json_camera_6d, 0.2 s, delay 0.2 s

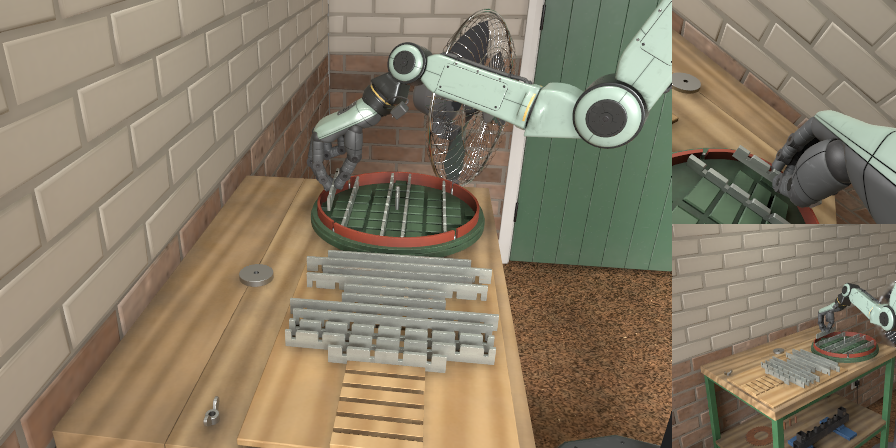R -3 -84 1184, -6 89 45, -99 -11 9, 0, tips 19 48 147, 30 67 150, 8 67 149, -14 51 67. Base. Camera 514, -1 -90 -44
{"arm": {"position": [-0.003, -0.084, 1.184], "rotation": [-0.129, 0.445, -0.886, -0.990, -0.108, 0.090], "gripper": 0.000, "thumb": [0.019, 0.048, 0.147], "index": [0.030, 0.067, 0.150], "middle": [0.008, 0.067, 0.149], "ring": [-0.014, 0.051, 0.067]}, "base": [0.000, 0.000, 0.000]}

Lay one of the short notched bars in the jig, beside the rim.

{"arm": {"position": [-0.003, -0.083, 1.185], "rotation": [-0.144, 0.443, -0.885, -0.988, -0.122, 0.100], "gripper": 0.000, "thumb": [0.020, 0.064, 0.142], "index": [0.028, 0.059, 0.147], "middle": [0.007, 0.060, 0.145], "ring": [-0.014, 0.051, 0.068]}, "base": [0.000, 0.000, 0.000]}
